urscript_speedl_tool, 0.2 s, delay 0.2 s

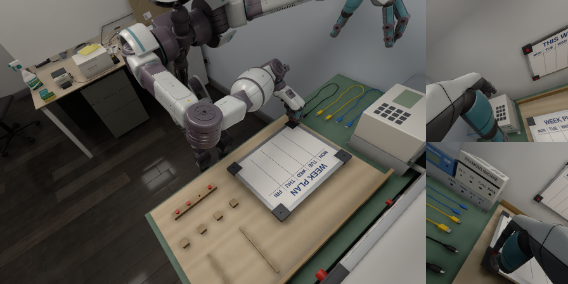R 237 809 771, 3 100 -2, 60 -4 -80, 1, tips 23 43 153, 25 73 155, 9 56 78. L 357 371 640, 0 100 0, -78 0 62, 119, tips 22 14 152, 30 -130 154, 6 -130 154. Base. Camera 891, -13 76 64, 98 18 0

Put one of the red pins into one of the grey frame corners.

speedl(in_tool([-0.003, -0.001, 0.009, 0.00, 0.00, 0.00]), a=5) # right
rq_move(254) # right
set_thumb([0.000, 0.000, 0.000]) # right
set_index([0.000, 0.000, 0.000]) # right
set_middle([0.000, 0.000, 0.000]) # right
speedl(in_tool([0.000, 0.000, 0.000, 0.00, 0.00, 0.00]), a=5) # left
rq_move(0) # left
set_thumb([0.000, 0.000, 0.000]) # left
set_index([0.000, 0.000, 0.000]) # left
set_middle([0.000, 0.000, 0.000]) # left
set_base([0.000, 0.000, 0.00])
